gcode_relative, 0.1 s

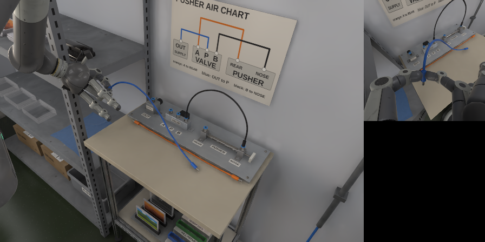R 524 218 223, 78 -16 -60, -32 -93 -17, 4, tips 0 -16 156, 30 126 155, 0 11 159, -30 121 160. Camera 207 -578 752, 50 60 -63, 79 -61 5

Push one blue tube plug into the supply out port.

G91 G1 X20.7 Y4.1 Z-5.9 A-1.8 B-4.5 C3.7 S0.0
